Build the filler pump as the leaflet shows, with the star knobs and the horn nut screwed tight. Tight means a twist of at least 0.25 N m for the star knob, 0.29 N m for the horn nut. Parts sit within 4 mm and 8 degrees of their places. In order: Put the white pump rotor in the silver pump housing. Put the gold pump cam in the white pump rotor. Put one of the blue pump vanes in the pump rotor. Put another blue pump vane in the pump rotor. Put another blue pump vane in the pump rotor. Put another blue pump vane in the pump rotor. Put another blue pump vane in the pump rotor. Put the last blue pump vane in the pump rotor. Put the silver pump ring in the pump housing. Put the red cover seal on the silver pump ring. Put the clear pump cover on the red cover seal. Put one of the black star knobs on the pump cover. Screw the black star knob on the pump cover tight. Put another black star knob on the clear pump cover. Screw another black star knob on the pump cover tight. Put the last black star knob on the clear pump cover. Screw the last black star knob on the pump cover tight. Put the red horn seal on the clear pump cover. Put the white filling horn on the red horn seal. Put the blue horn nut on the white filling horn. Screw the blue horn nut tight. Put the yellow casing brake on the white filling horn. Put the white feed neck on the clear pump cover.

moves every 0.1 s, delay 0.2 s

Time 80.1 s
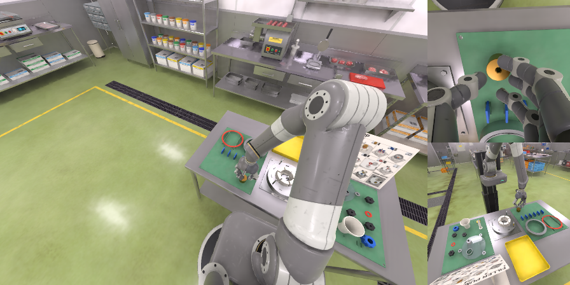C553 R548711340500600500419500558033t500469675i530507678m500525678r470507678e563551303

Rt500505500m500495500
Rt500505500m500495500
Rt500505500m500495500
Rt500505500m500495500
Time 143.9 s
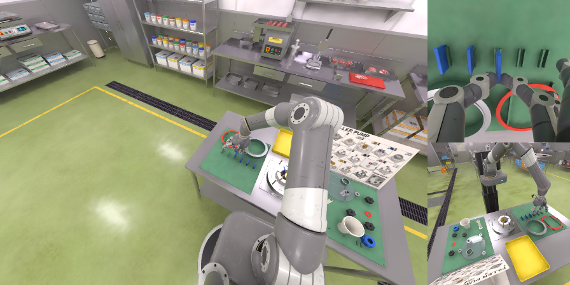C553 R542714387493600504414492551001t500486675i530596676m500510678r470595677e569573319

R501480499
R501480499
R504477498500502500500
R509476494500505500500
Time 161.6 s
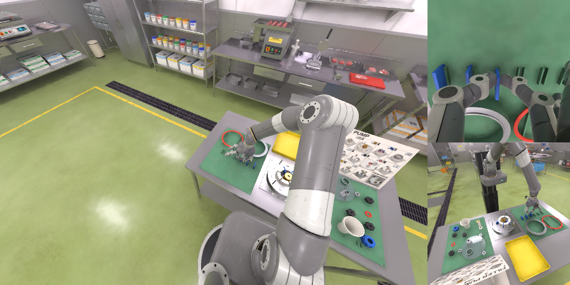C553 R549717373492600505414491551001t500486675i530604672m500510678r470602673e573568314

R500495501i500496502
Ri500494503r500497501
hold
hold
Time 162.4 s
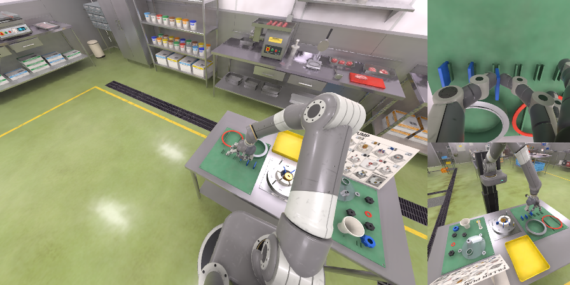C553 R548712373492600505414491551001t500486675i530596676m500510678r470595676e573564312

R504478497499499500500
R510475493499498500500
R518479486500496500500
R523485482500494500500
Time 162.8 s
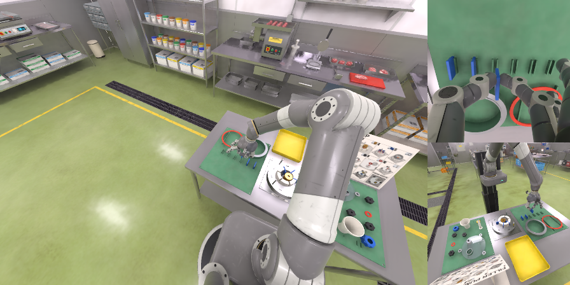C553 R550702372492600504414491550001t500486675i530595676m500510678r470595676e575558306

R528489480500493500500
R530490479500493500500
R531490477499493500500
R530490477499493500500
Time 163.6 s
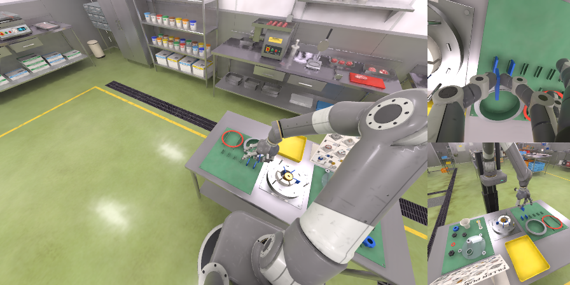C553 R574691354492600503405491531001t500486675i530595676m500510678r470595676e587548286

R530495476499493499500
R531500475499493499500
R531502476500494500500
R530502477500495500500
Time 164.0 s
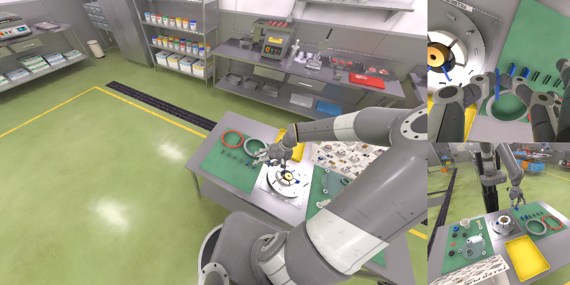C553 R585688346492600502403492522001t500486675i530595676m500510678r470595676e591545278

R530501478499495500500
R529501477499494500500
R529502476500494500500
R528503476500494499500
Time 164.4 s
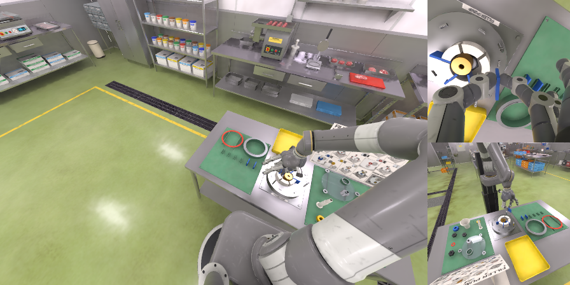C553 R600689334492600501401492513001t500486675i530595676m500510678r470595676e597545268

R525506479500495499500e512504486
R522511482500496500500
R515520488499497500500
R508527494
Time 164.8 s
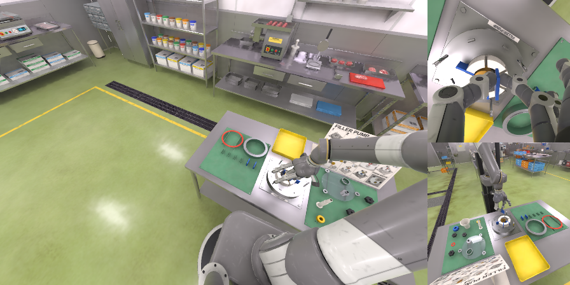C553 R611691324492600501400492504001t500486675i530595676m500510678r470595676e603546261

R502521499
R500511500500500499500
R500505500
R500503500
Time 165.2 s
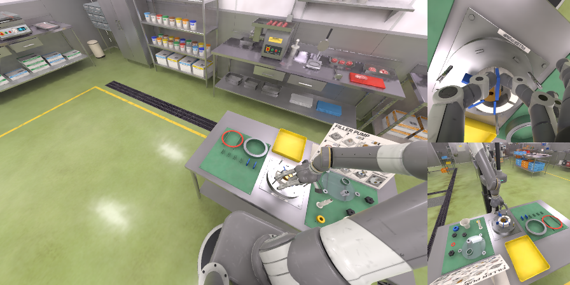C553 R615700321492600500400492502001t500486675i530595676m500510678r470595676e607551264

hold
R500501500
hold
hold
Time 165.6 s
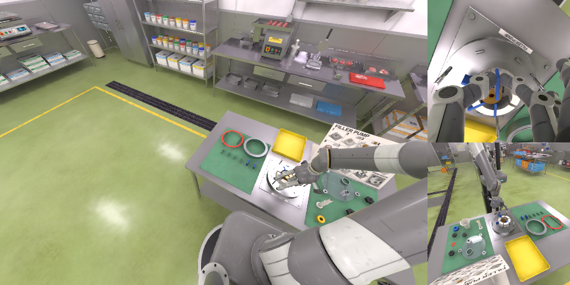C553 R615701322492600500400492502001t500486675i530595676m500510678r470595676e608552266

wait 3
R500501500
R499502500
hold
R500501500
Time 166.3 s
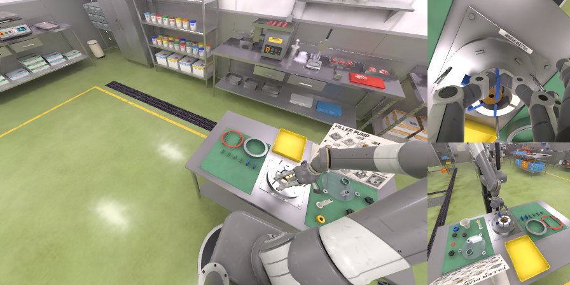C553 R615702322492600500400492502001t500486675i530595676m500510678r470595676e608552266

hold
hold
hold
hold
R500501500
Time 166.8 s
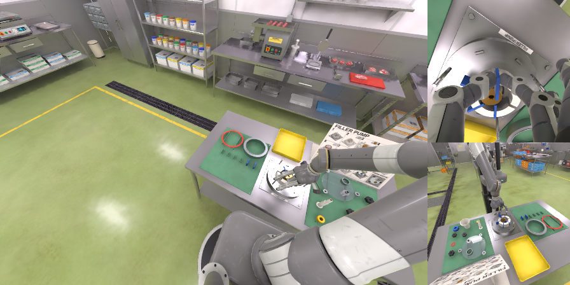C553 R615702322492600500400492502001t500486675i530595676m500510678r470595676e608552266

R500502500
R500502500
R500502501
R500502501
R500502500
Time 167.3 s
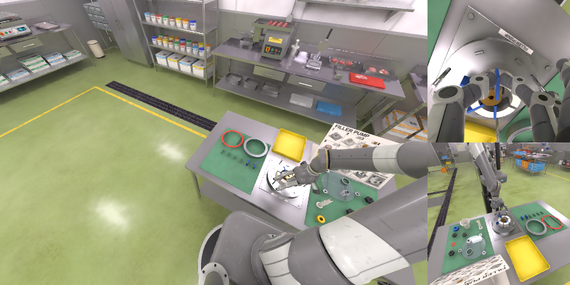C553 R615703322492600500400492502001t500486675i530595676m500510678r470596676e609553267

hold
hold
hold
R500502500
R500504499
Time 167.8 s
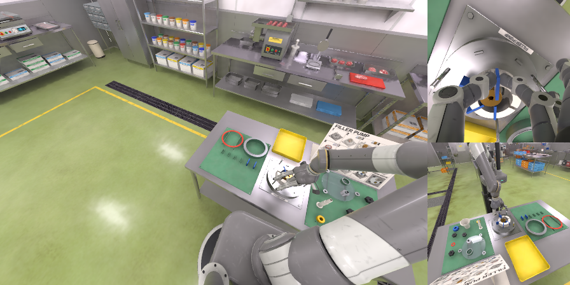C553 R615704322492600500400492502001t500486675i530595676m500510678r470596675e609553267

R500507499
R500508500
R501509500
R501509500
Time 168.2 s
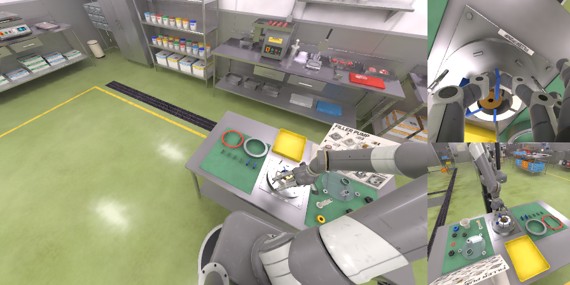C553 R614706322492600500400492502001t500486675i530595676m500509678r470599674e610555268

R501509499
R501509500
R501508500t500509496i500499500m500487494
R501506500
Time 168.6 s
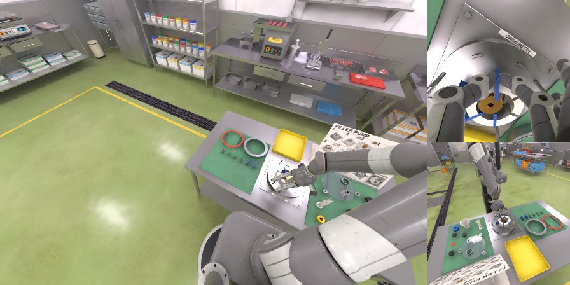C553 R614709322492600500400492502001t500485675i530595676m500509678r470604672e611557269

R501505500r500492504
R501505501
hold
Rm500487495r500493504
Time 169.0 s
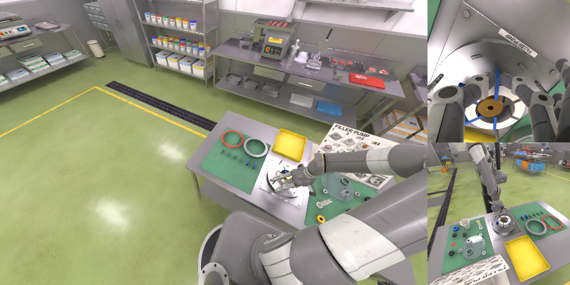C553 R614711322491600500400491502001t500485675i530594676m500509678r470605670e612558270

hold
hold
Rt500505498m500493497r500496502
R501502500t500501500m500500499r500499500
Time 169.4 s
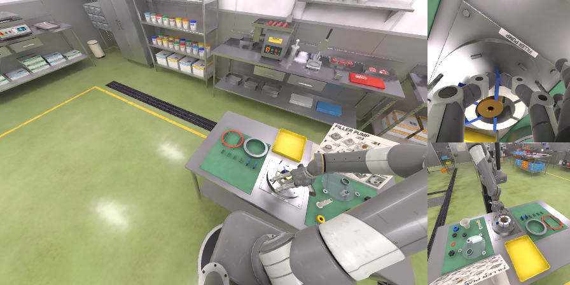C553 R614711322491600500400491502001t500485675i530594676m500509678r470606670e612558270

Rt500498500m500502500
Rt500497500m500502500r500499501
Rt500496500m500503500
Rt500491500i500509496m500509500r500501500
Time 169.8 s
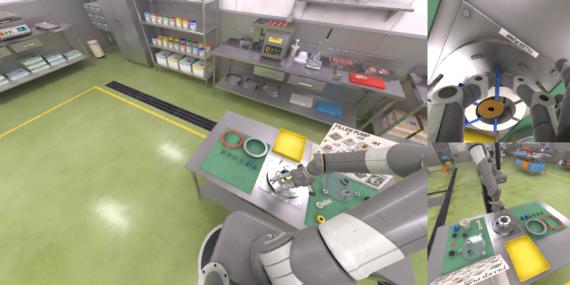C553 R614712322492600500400492502005t500484675i530594676m500512678r470608668e612558271

Rt500491500i500516491m500510500r500505497
Rt500494500i500517491r500513491
Rt500498500i500516490r500513490
Ri500513491r500511492
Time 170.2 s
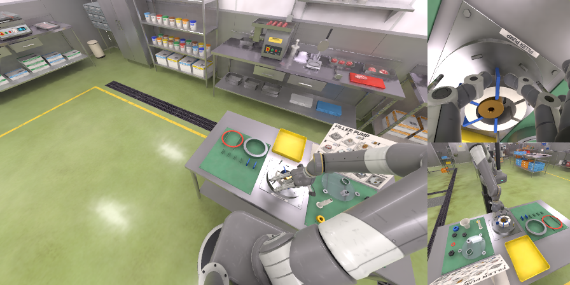C553 R615712322492600500400492502020t500476676i530605670m500520678r470612666e612558271

Ri500510492r500505496
Ri500507494
hold
hold
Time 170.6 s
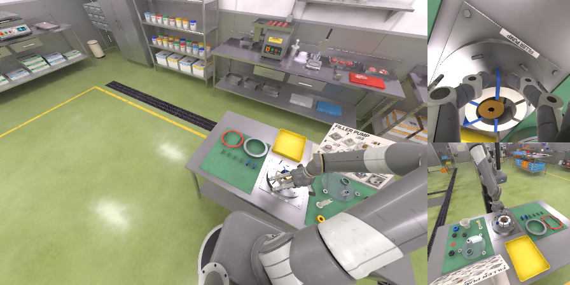C553 R615712322492600500400492502024t500475676i530622659m500522678r470625656e611558271

R500500495
R500500489
R500500487
R498500488
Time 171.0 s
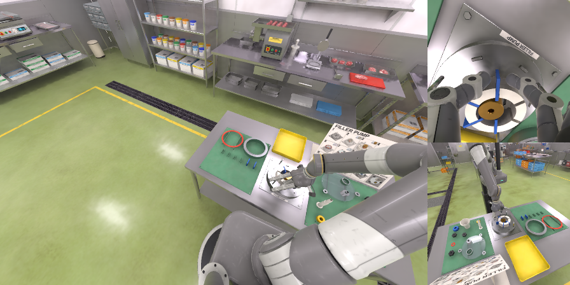C553 R615712320493600500400493502024t500475676i530624657m500522678r470625657e611557270

R494500492
R491500496
R488500498
R488499499
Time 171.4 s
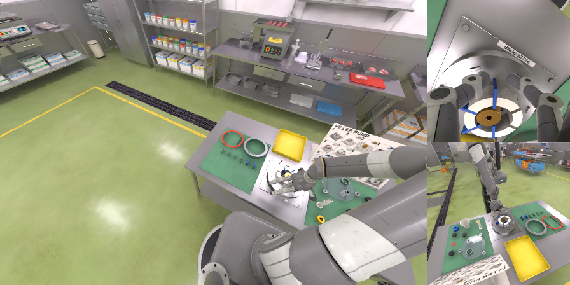C553 R612712316492600500400492502024t500475676i530624657m500522678r470625657e610556269

R492499501
R498500503
R500501504
R500500503
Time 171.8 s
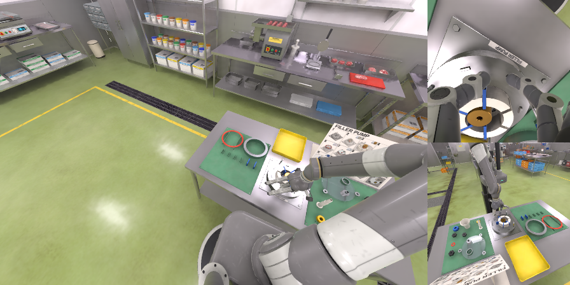C553 R609711317493600500400493502024t500475676i530624657m500522678r470625657e609555271

R500500503
R500500502
R500500502
hold
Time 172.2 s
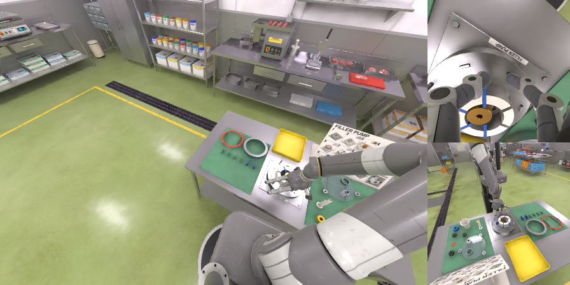C553 R609712318492600500400492502024t500475676i530624657m500522678r470625657e609555272

R500500501
hold
hold
R500495498
R500489497t500501501
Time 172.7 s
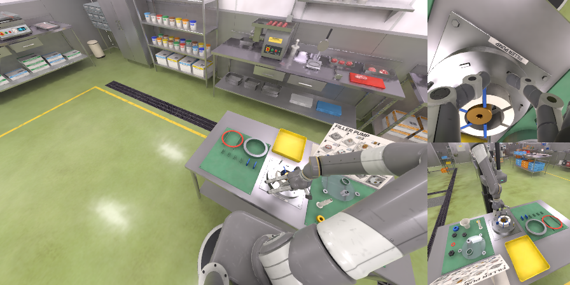C553 R609712318492600500400492502024t500475676i530624657m500522678r470625657e609555272

R500481496
R500478499t500501500
R502481507
R504487515
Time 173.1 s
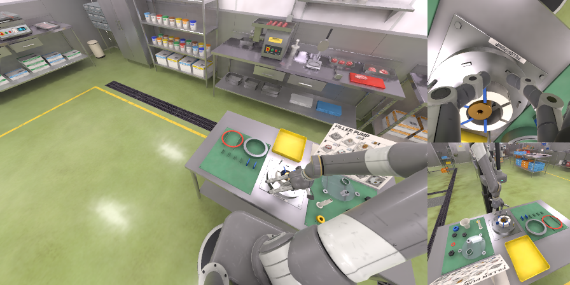C553 R609705317493600500400493502023t500475676i530624657m500522678r470625657e606550266

R506494524t500499500
R507499528t500499500
R508500530
R508500531
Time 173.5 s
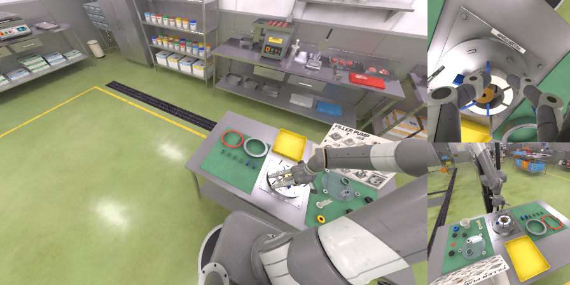C553 R611701325492600500400492502023t500476676i530624657m500522678r470625657e606552269

R508500531
R509500531
R509500531
R509501530
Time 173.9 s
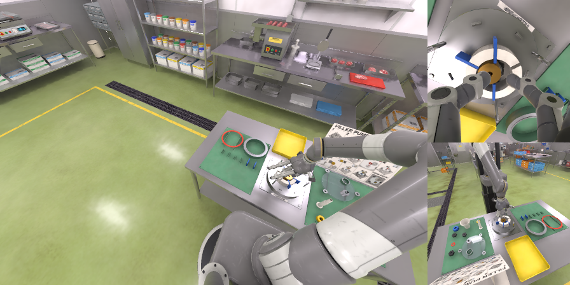C553 R615701338492600499400492502023t500475676i530624657m500522678r470625657e609558276

R508501530
R508502529
R507506525
R506511519
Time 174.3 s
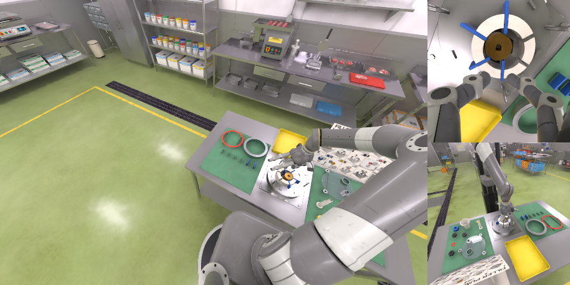C553 R619701352492600499400492502024t500475676i530624657m500522678r470625657e611564283

R503517511
R500521503
R500519500
R500514499
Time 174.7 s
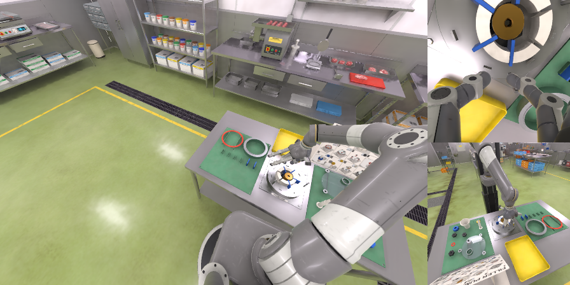C553 R621706359492600499400492502024t500475676i530624657m500522678r470625657e612570287

R500507498
R500502497
hold
R501500498
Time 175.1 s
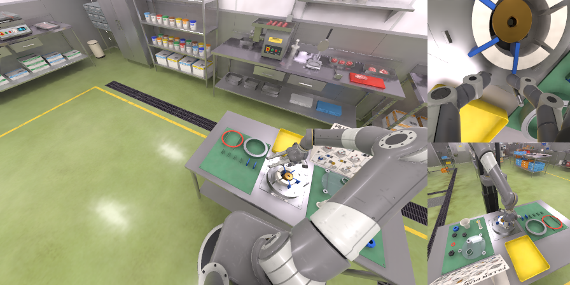C553 R621712358492600500400492502024t500475676i530624657m500522678r470625657e613573289

hold
R500500499
hold
R500500499
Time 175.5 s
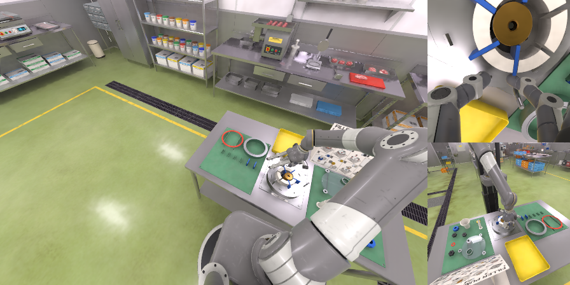C553 R621712357492600500400492502024t500475676i530624657m500522678r470625657e613573289

hold
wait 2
R500491501
R499482502
R499473502
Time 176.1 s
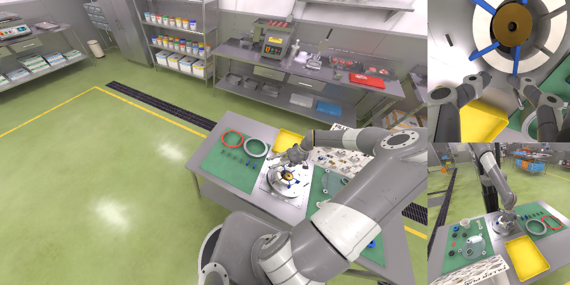C553 R621712357492600500400492502024t500475676i530624657m500522678r470625657e613573289

R497469501
R489470500500502500500
R479475501500505501500
R468483502500508501500
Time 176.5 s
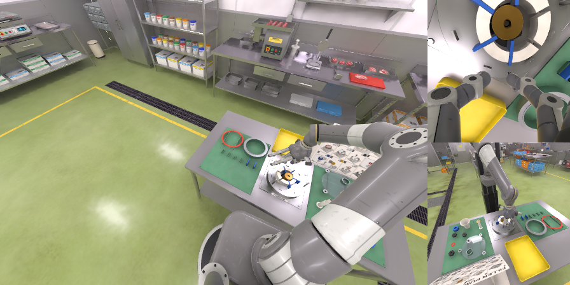C553 R620700358493600500400493502024t500475676i530624657m500522678r470625657e609564285

R460491503500510500500
R458494502499511500500
R457494501499511501500
R457493501500511501500
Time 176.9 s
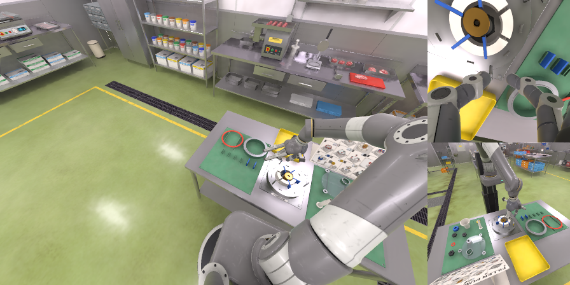C553 R605693359493600501401492515024t500475676i530624657m500522678r470625657e601557286

R457494501500511500500
R457497504500511500500
R458503508500510501500
R462511512500509501500
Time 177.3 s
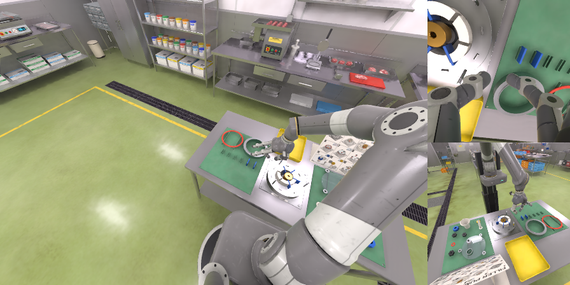C553 R586691360493600503406493533024t500475676i530624657m500522678r470625657e590551289

R466518516500508501500
R468522518500507500500e489516526
R472524517501507500500
R481527512501505500500
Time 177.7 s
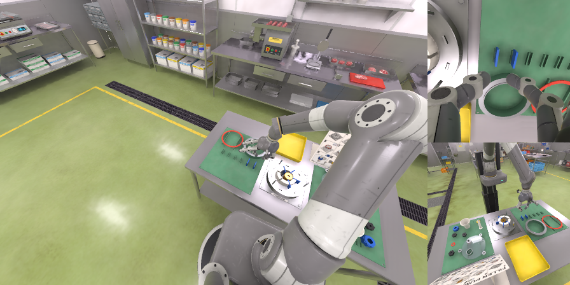C553 R570696366492600503411492545024t500475676i530624657m500522678r470625657e584556299

R490528507
R496526503
R499520501
R501511500
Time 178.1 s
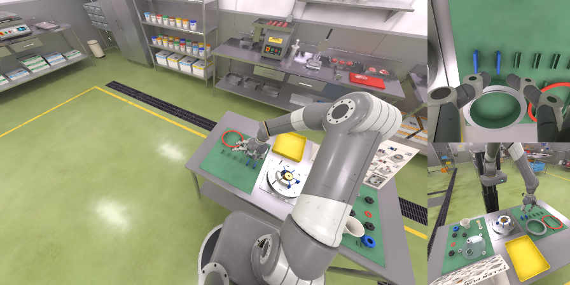C553 R562708370493600504414492551024t500475676i530624657m500522678r470625657e581564308

hold
hold
hold
R500501499
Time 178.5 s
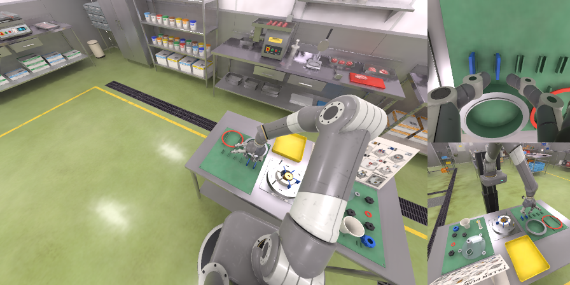C553 R562713371493600504414492550024t500475676i530624657m500522678r470625657e581565309

R499503499
R499506500
R499509500
R499511499
R499511499
